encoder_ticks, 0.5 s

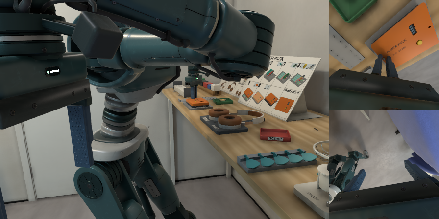R joints 88 18 73 113 85 107 48, 164 -571 1075, 0 0 -100, 0 -100 0, 110. L joints 68 119 -104 76 111 -61 -75, 80 726 895, -1 0 -100, -43 -90 0, 12. Torso joints 421. Base. Camera 340 -756 1200, -28 93 -24, 96 28 -4
3049,2255,2875,3332,3012,3269,2599,110,2816,3401,864,2908,3309,1353,1189,12,421,0,0,2048

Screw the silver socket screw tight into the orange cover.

3049,2255,2875,3332,3012,3269,2599,110,2719,3388,888,2906,3378,1393,1914,12,421,0,0,2048
